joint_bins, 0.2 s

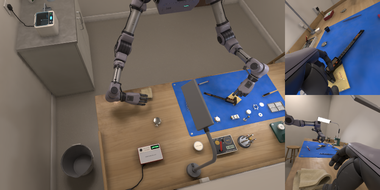R joints 34 30 47 96 -98 -68, 506 -327 50, -19 64 -74, 53 70 48, 44, tips 15 17 124, 23 76 125, 5 76 125, -13 76 121, -34 77 109. L joints 37 17 63 48 -83 -61, 615 331 40, 1 -2 -100, -58 82 -2, 23, tips 15 -20 108, 23 -72 109, 5 -44 74, -11 -40 66, -27 -38 59. Torso joints 520. Base. Camera 1087 -490 1178, -46 13 -88, 23 97 2

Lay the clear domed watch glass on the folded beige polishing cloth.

115 134 144 142 131 108 116 128 128 128 128 128 128 128 128 128 128 128 128 128 128 128 128 128 128 128 128 128 60 128 128 128 128 128 128 128 128 128 128 128 128 128 128 128 128 128 128 128
